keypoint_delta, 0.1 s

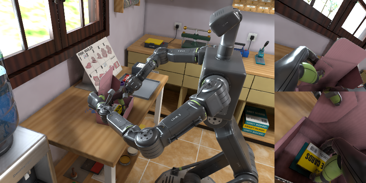R -87 786 1080, 0 100 0, -95 0 30, 69, tips 15 5 125, 21 89 126, 4 89 126, -13 89 122, -27 87 109. L -169 650 1028, 16 32 93, 95 21 -24, 2, tips 14 -39 123, 18 -56 125, 4 -56 123, -14 -55 122, -27 -57 109. Base. Camera 1644, 3 52 86, 100 -5 0

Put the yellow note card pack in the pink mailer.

R500504499486499504514499495t500517499i500490500m500496500r501497500l500500500 L500502499494500501503502499t500476489i501517492m501508496r502505498l500500500
